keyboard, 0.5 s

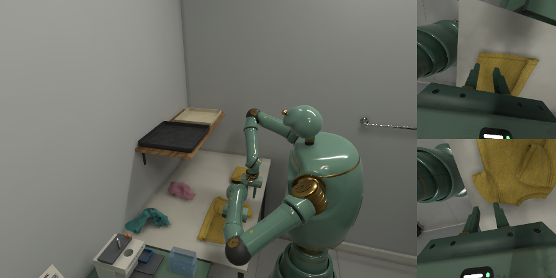R 201 903 1154, -4 100 1, -95 -4 31, 31. L 91 912 917, -5 100 1, -95 -5 30, 30. Base. Camera 1010, -1 43 90, 100 3 0

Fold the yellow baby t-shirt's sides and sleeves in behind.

R> d11 r5 s2 z3 L> d9 r3 w1
